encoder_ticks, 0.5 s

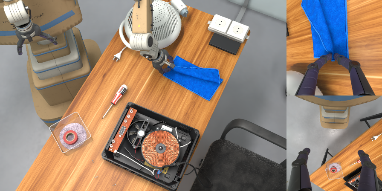R joints 150 -10 -93 82 -84 55 94, 284 5 261, 0 0 -100, 0 100 0, 126, tips 0 -74 146, 0 74 147. L joints 121 44 -133 82 -80 2 -112, 437 528 34, 1 38 -92, 58 -75 -30, 0, tips 0 6 147, 0 -11 148. Torso joints 337. Camera 1157 239 1488, -39 8 -92, 30 95 -4
3751,1929,990,2979,1094,2673,3117,126,0,-74,146,0,74,147,3419,2554,534,2983,1138,2066,776,0,0,6,147,0,-11,148,337

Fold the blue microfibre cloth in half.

3751,1930,990,2980,1094,2673,3118,126,0,-74,146,0,74,147,3411,2548,536,2977,1142,2067,778,35,0,27,146,0,-26,146,337
